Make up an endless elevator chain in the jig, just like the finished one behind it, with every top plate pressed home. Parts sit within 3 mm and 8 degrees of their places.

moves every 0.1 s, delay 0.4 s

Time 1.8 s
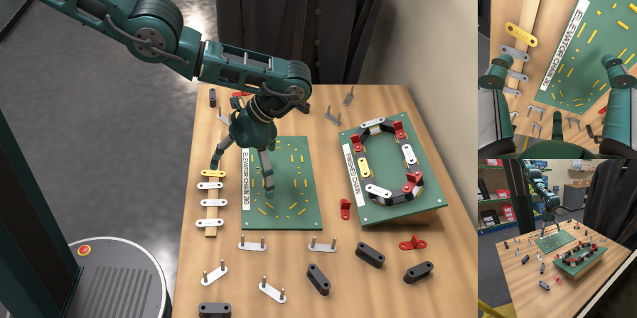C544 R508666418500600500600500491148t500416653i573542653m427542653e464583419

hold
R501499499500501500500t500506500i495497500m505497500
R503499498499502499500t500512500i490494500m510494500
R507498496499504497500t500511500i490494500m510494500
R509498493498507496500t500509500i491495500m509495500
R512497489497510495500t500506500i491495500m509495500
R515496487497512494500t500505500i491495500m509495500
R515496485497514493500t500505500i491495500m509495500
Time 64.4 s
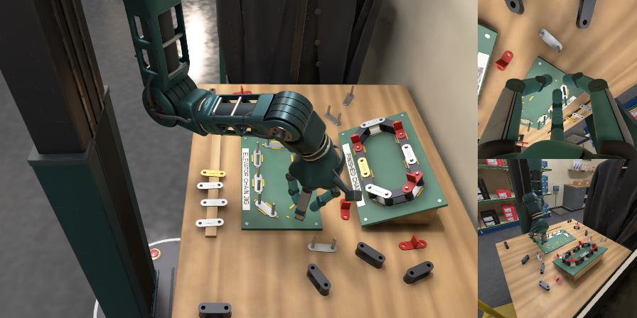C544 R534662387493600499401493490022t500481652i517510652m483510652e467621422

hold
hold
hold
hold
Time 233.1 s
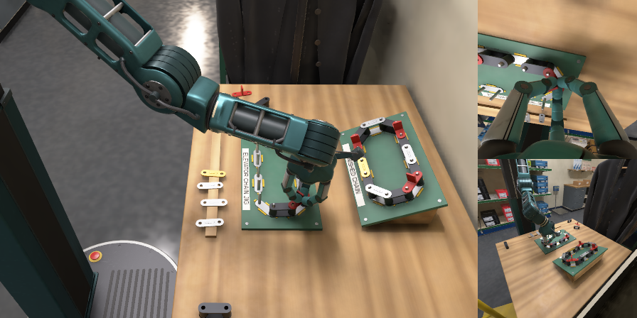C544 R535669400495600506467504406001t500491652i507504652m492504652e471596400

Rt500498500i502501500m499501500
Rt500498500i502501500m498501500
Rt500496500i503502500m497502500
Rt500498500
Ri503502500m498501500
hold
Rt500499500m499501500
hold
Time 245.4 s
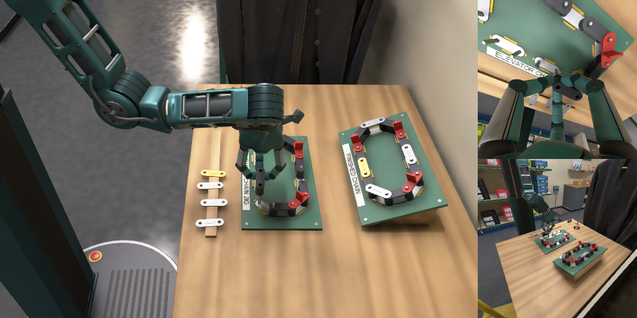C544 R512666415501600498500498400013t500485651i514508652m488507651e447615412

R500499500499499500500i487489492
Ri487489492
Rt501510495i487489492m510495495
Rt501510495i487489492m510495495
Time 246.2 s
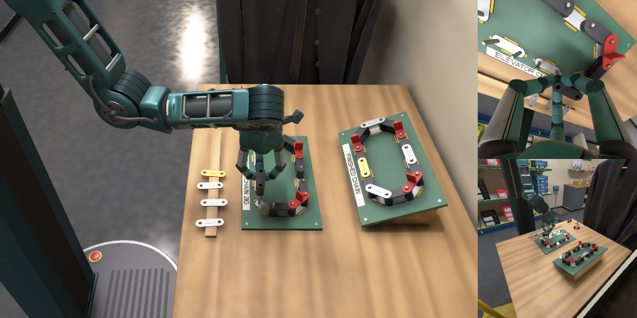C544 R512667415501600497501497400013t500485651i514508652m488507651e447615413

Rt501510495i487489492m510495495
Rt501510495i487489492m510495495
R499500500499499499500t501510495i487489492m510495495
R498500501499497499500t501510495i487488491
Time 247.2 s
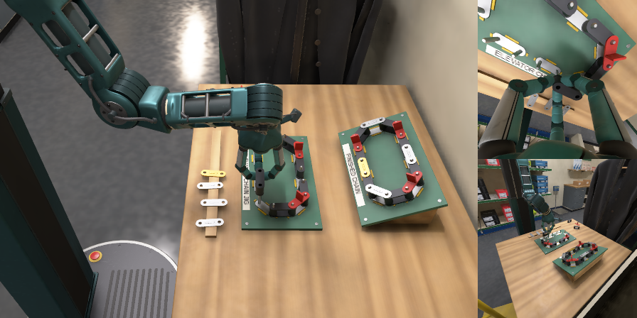C544 R512667415503600496504496400013t500485651i514508652m488507651e447615413

R500502500t501510495i487488491m510495495
R500503500t501510495i487488491m510495495
R499503500t501510495i487488491m510495495
R499503500t501510495i487488491m510495495
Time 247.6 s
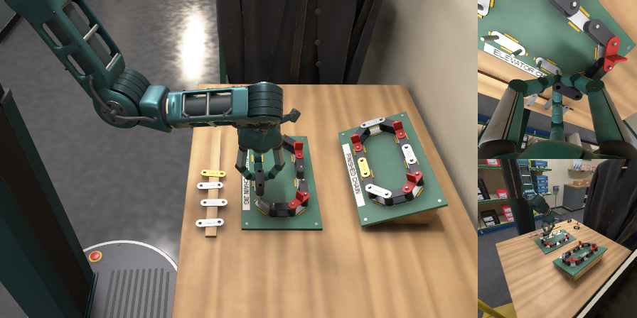C544 R512667415502600495505495400013t500485651i514508652m488507651e447615413

Rt501510495i487488491m510495495
Rt501510495i487488491m510495495
Rt501510495i487488491m510496495
Rt501510495i487488491m510496495
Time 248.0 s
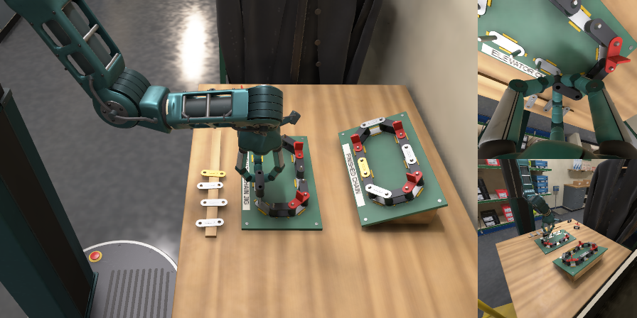C544 R512669415502600495505495400013t500485651i514508652m488507651e447615413

Rt501510495i487488491m510496495
Rt501510495i487488491m510496495
Rt501510495i487488491m510496495
R500501500t501510495i487488491m510496495
R501502500500500501500t501510495i487488491m510496495
R501503500t501510495i487488491m509496495
R500503500500500501500t501510495i487488491m509496495
R500503500t501510495i487488491m509496495
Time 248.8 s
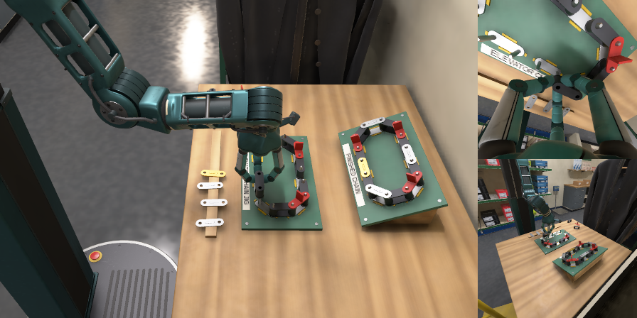C544 R512669415502600495505495400013t500485651i514508652m488507651e447615413

R500502500t501510495i487488491m509496495
R500501500t501510495i487488491m509496495
Rt501510495i487488491m509496495
Rt501510495i487488491m509496495
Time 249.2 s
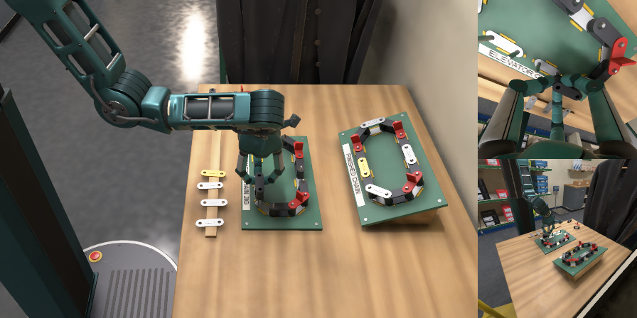C544 R512671415501600495505495400013t500485651i514508652m488507651e447615413

Rt501510495i487487491m509496495
R500500500t501508497i490491494m507497497
Rt500503499i497497498m502499499
Rt500499500i501500500m499500500
Rt500499500m499501500
Rt500498500i501501500m499501500
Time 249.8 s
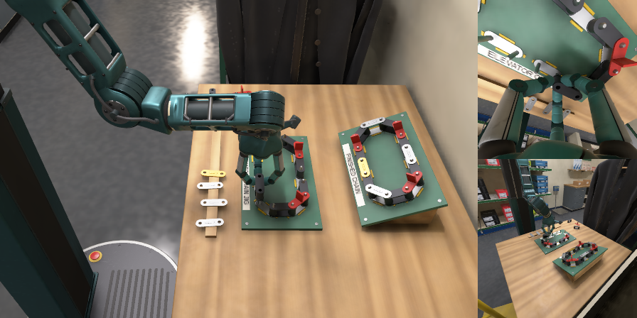C544 R512671415501600495505495400013t500485651i514508652m488507651e448614413

Rt500498500i501501500m498501500
Rt500494500i505503500m495503500
Rt500493500i507504499m492505500
Ri507504499m492505500
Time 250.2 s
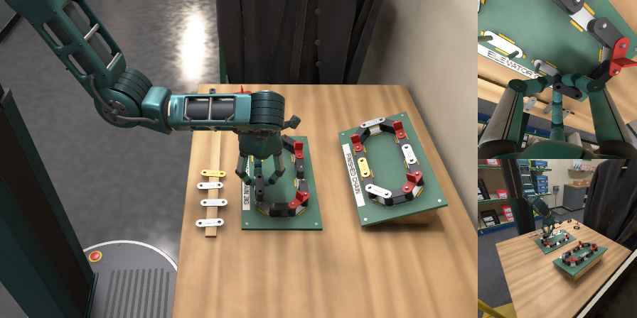C544 R512671415501600495505495400016t500484652i515509652m487508651e448614413

Rt500497500i503502500m495503501
Rm499501501
Ri499499501
hold
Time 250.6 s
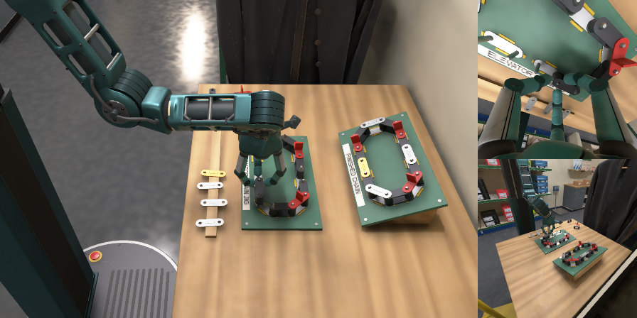C544 R512671415501600495505495400027t500478652i520511652m482510651e448614413

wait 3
R500497500
R499494501
R497491506
R495490512
R492492521
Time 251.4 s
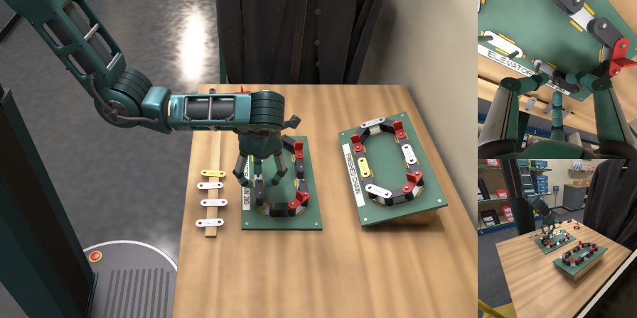C544 R512671415501600495505495400034t500475652i522513653m478513652e448614413

R489495529
R487498535
R486500539501501500500
R486500541
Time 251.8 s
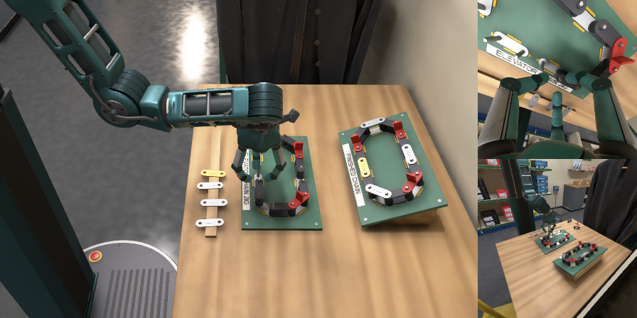C544 R511668418501600495505495400034t500475652i522513653m478513652e446615414

R486500540501500500500
R486500541
R486501541502500501500
R486501542
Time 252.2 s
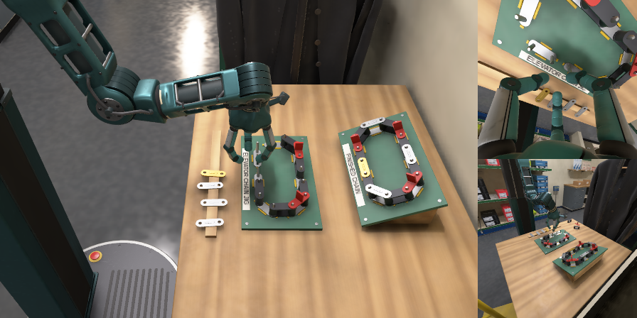C544 R506667432501600495505495400034t500475652i522513653m478513652e441617419

R486501542
R486500541
R485500540502500500500
R486500540
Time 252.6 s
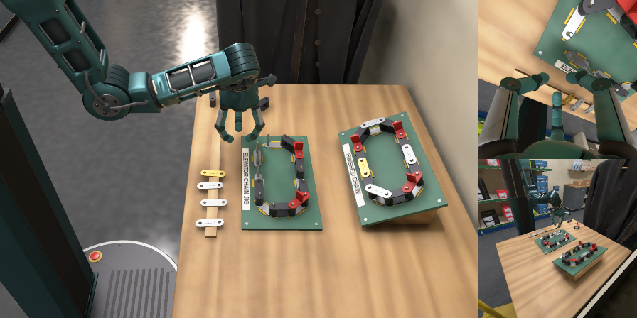C544 R500667450501600496505496400034t500475652i522513653m478513652e437619424

R486500541
R487498540502500500500
R486498540
R485498540
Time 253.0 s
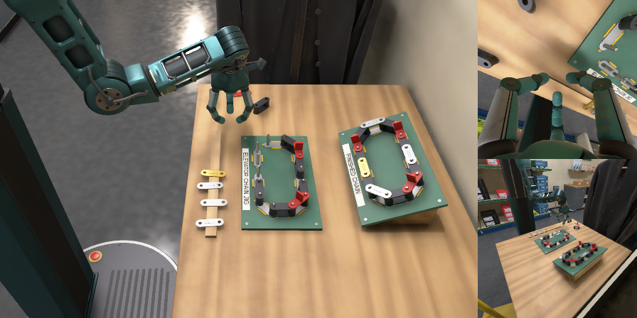C544 R495667468500600497505497400034t500475652i522513653m478513652e434619429

R484499539
R486500536501500500500
R488501534
R490503529
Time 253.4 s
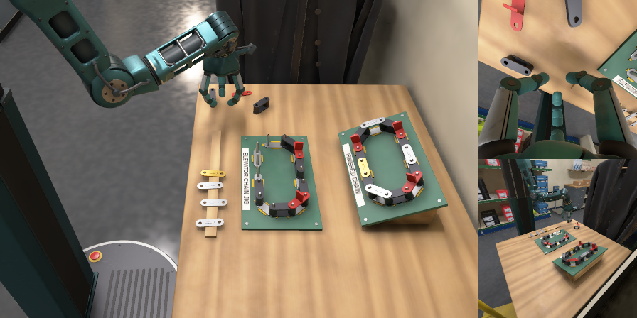C544 R490667484500600499505499400034t500475652i522513653m478513652e434618434

R492506522501500500500
R496510512
R499512504
R500511500
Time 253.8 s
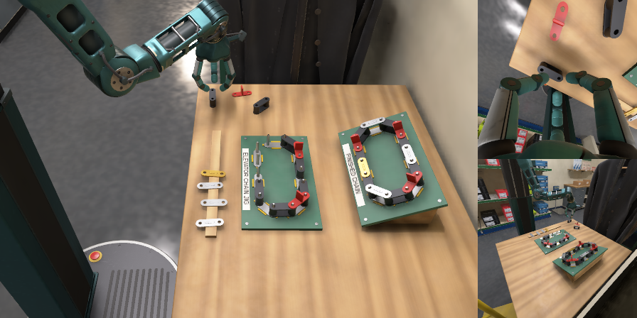C544 R483667502500600499505499400034t500475652i522513653m478513652e435617441

R500510499
R501508499
R501505500
hold
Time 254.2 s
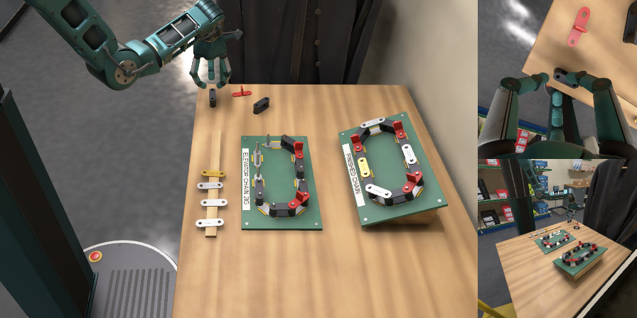C544 R481670508500600500504500400034t500475652i522513653m478513652e436616444

hold
R500500500
hold
hold
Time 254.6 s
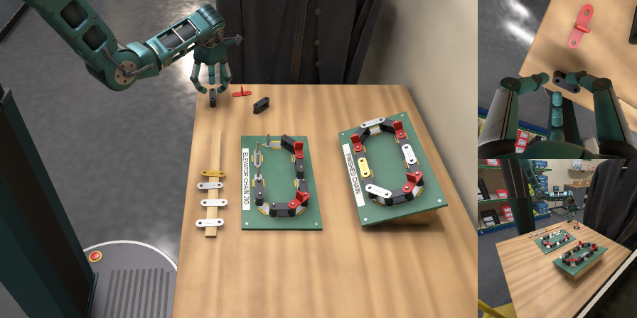C544 R481674508500600500505500400034t500475652i522513653m478513652e436616444

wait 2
R501502499
R501504499500500501500
R501506499
R501507500
R500508500
R500507500
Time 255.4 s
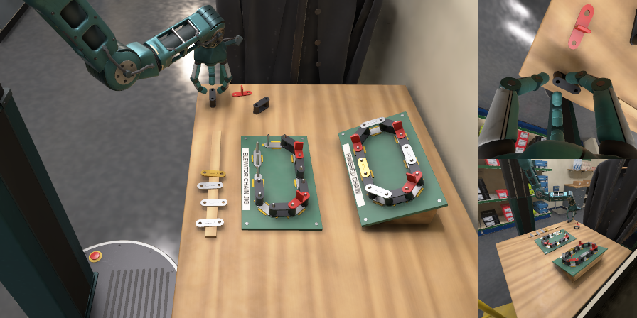C544 R482674508500600500505500400034t500475652i522513653m478513652e436616444

R500506499
R500503500
R500502500
hold
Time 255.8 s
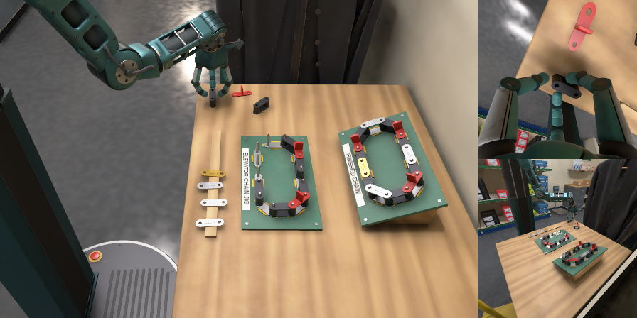C544 R482677508499600500505500400034t500475652i522513653m478513652e436615444

hold
hold
Rt500504500i495497500m505497500
Rt500510500i490494500m510495500
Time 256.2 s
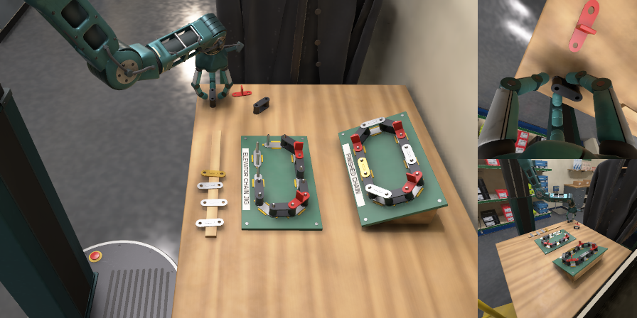C544 R482679508499600500505500400034t500475652i522513653m478513652e436615444

Rt500511501i490494500m510494500
Rt500502499i496498498m504498498
Rt500505497i492496495m508496495
Rt500509494i487493492m513492492
Rt500511495i486492492m514492492
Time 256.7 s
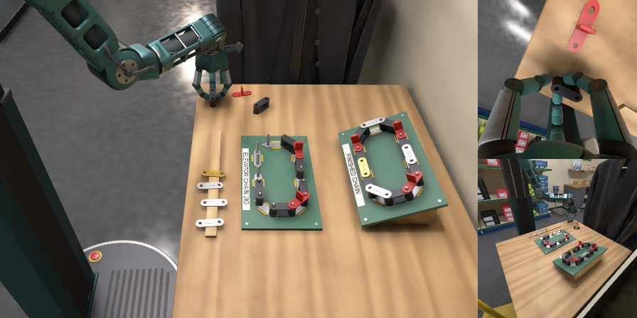C544 R482679508499600500505500400020t500482652i516509653m484509653e436615444

hold
hold
hold
hold
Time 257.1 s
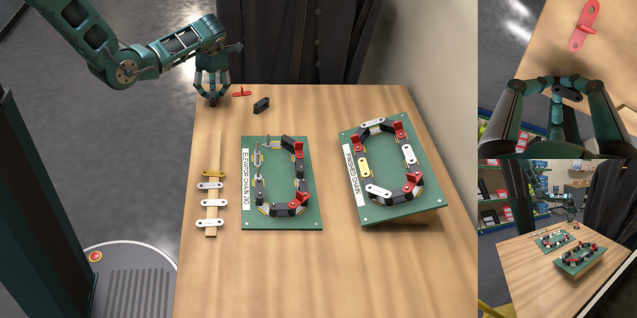C544 R482679508499600500505500400013t500484651i512507651m487508651e436615444

hold
R500496500
R500493500
R500488500
R499482500
R499475500
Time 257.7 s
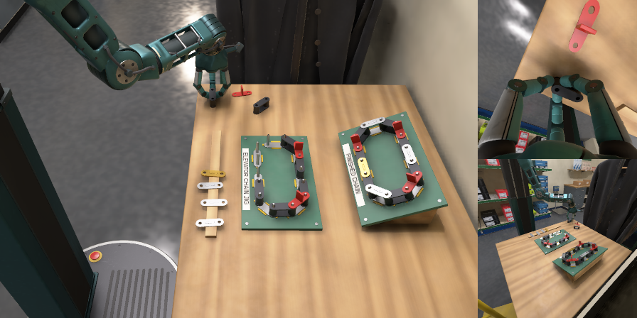C544 R482679508499600500505500400013t500485651i512507651m487508651e436615444

R501472498
R507477486
R514485472500501500500
R517493464499501500500
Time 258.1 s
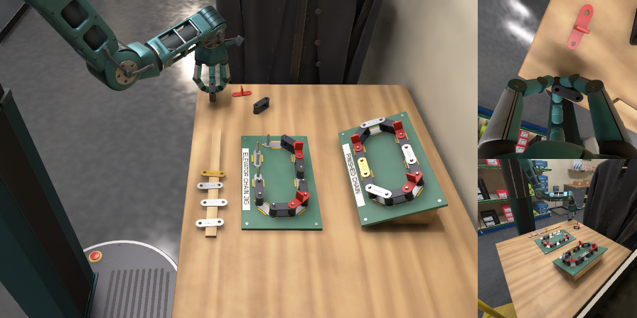C544 R482673508499600500505500400013t500485651i512507651m487508651e436616444

R518498461
R517500461499501500500t500510495i488492493m513491492
R516499462499501500500i488492493m513491492
R516499463498501500500i488492493m513491493
